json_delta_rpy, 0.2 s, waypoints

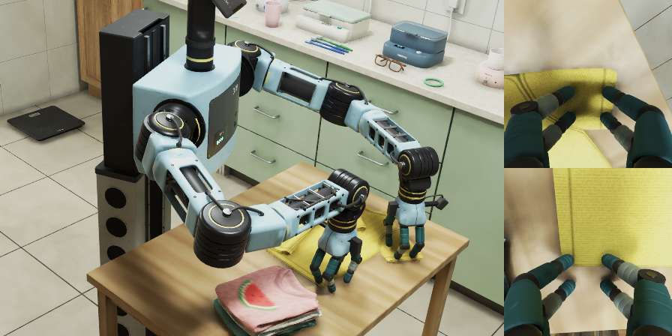R 440 -165 816, 0 0 -100, 46 89 0, 32, tips 19 -24 131, 19 24 131, -19 24 131, -19 -25 131. L 559 9 816, 0 0 -100, 53 -85 0, 32, tips 19 24 131, 19 -24 131, -19 -24 131, -19 24 131. Base. Camera 612 -1409 1766, -25 84 -49, 94 32 7

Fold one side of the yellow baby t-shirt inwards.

{"right": {"position": {"x": 1.0, "y": 0.8, "z": -2.7}, "rotation": {"roll": -0.3, "pitch": -0.2, "yaw": 0.3}, "grip": 0.08, "thumb": {"thumb_x": 0.0, "thumb_y": 10.6, "thumb_z": -3.0}, "index": {"index_x": 0.0, "index_y": -16.6, "index_z": -5.5}, "middle": {"middle_x": 0.0, "middle_y": -16.3, "middle_z": -5.5}, "ring": {"ring_x": 0.0, "ring_y": 16.8, "ring_z": -5.5}}, "left": {"position": {"x": -0.9, "y": 0.8, "z": -2.7}, "rotation": {"roll": 0.0, "pitch": 0.2, "yaw": 0.0}, "grip": 0.09, "thumb": {"thumb_x": 0.0, "thumb_y": -10.6, "thumb_z": -3.1}, "index": {"index_x": 0.0, "index_y": 15.7, "index_z": -4.5}, "middle": {"middle_x": 0.0, "middle_y": 15.7, "middle_z": -4.5}, "ring": {"ring_x": 0.0, "ring_y": -15.6, "ring_z": -4.5}}, "base": {"forward": -0.1, "left": 0.1, "turn_left": 0.0}}
